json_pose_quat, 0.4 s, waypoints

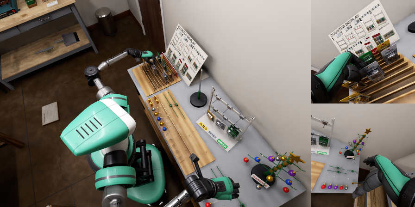R 506 -309 433, 0 0 -100, 100 0 0, 96, tips 15 -12 123, 21 106 124, 4 106 125, -13 107 122, -28 104 102. L 305 686 132, 21 -7 -97, -93 -31 -18, 0, tips 15 -41 124, 24 -53 125, 6 -53 124, -10 -42 57, -22 -41 52. Base. Camera 354 -392 1301, -5 51 -86, 98 -12 -13
{"right": {"position": [0.506, -0.309, 0.433], "rotation": [0.001, 0.707, 0.707, 0.000], "gripper": 0.096, "thumb": [0.015, -0.012, 0.123], "index": [0.021, 0.106, 0.124], "middle": [0.004, 0.106, 0.125], "ring": [-0.013, 0.107, 0.122], "little": [-0.028, 0.104, 0.102]}, "left": {"position": [0.305, 0.686, 0.132], "rotation": [0.035, -0.801, 0.588, -0.107], "gripper": 0.000, "thumb": [0.015, -0.041, 0.124], "index": [0.024, -0.053, 0.125], "middle": [0.006, -0.053, 0.124], "ring": [-0.010, -0.042, 0.057], "little": [-0.022, -0.041, 0.052]}, "base": [0.000, 0.000, 0.000]}

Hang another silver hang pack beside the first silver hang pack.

{"left": {"position": [0.308, 0.679, 0.181], "thumb": [0.017, -0.054, 0.119], "index": [0.022, -0.045, 0.122], "middle": [0.005, -0.047, 0.121], "ring": [-0.011, -0.042, 0.056], "little": [-0.021, -0.041, 0.052]}}
